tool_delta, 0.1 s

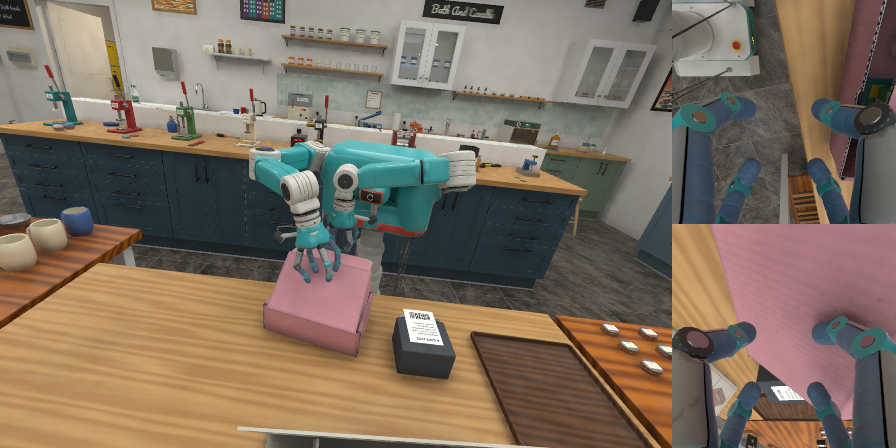R 4 414 621, 31 94 -16, 85 -20 49, 59, tips 0 -36 123, 36 0 123, 0 36 123, -36 0 123. L 52 434 801, 0 100 1, 49 1 -87, 59, tips 0 36 123, 36 0 123, 0 -36 123, -37 0 123. Base. Camera 1387, 4 41 91, 100 -9 0

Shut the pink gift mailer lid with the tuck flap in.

R500500500500500500501t500500500i504500501m500500500r500500500 L492502499501501500501t500500500i500500500m500500500r500500500 B500500500
